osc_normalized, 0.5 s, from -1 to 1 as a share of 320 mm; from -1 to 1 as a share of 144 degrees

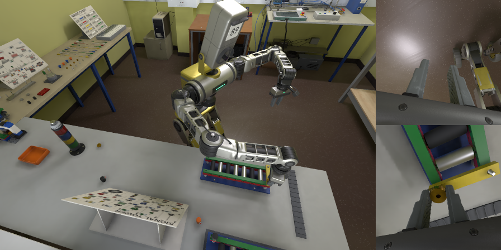R 562 -134 875, 0 0 -100, -42 91 0, 24. L 320 300 927, 0 0 -100, -41 -91 0, 30. Base. Camera 587 -632 1665, -51 43 -74, 67 74 -4

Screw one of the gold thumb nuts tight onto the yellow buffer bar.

[-0.002, 0.000, -0.003, 0.000, 0.001, -0.170, 1.00, 0.000, 0.000, 0.000, 0.000, 0.000, 0.000, 0.46, 0.000, 0.000, 0.000]
